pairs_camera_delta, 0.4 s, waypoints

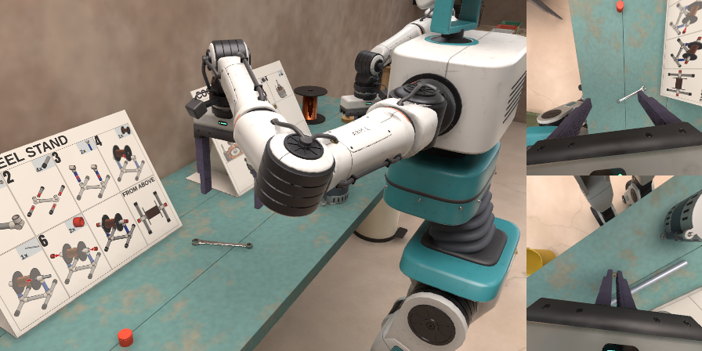R 285 -75 1390, -1 89 46, -96 12 -26, 9. L -60 34 902, -1 89 45, -88 -22 41, 108. Base. Camera 618, 0 -89 -45

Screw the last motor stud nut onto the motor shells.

R: position x=-52 y=-8 z=-69 rotation rx=+0.4 ry=-37.6 rz=-19.2 grip=-1 | L: position x=+0 y=+0 z=+0 rotation rx=-0.5 ry=+0.6 rz=+0.2
